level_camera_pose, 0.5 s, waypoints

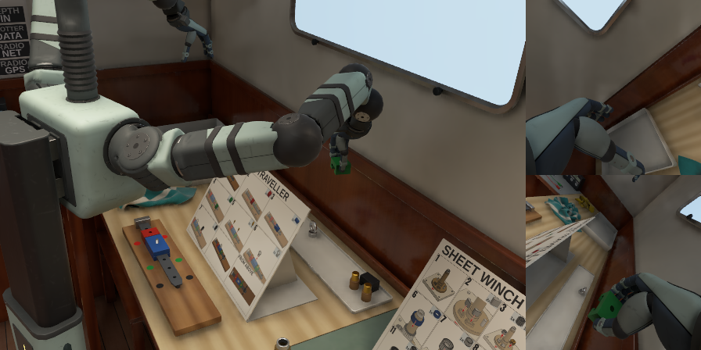R 193 523 1118, 0 100 0, -16 0 99, 39, tips 12 13 105, 18 63 105, 3 64 105, -11 64 102. L -181 380 1516, 0 100 0, -70 0 -71, 81, tips 13 10 103, 18 -89 104, 3 -89 105, -11 -90 102. Base. Camera 1660, 1 45 89, 100 -3 0
R548631530500600500484500599039t500500500i500500500m500500500r500500500 L455595629500600500430500429081t500500500i500500500m500500500r500500500 B500500500

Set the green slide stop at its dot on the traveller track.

R548631529500600500484500599023t502529492i499485497m501493498r500496500 L454595629500600500430500429081 B378550472
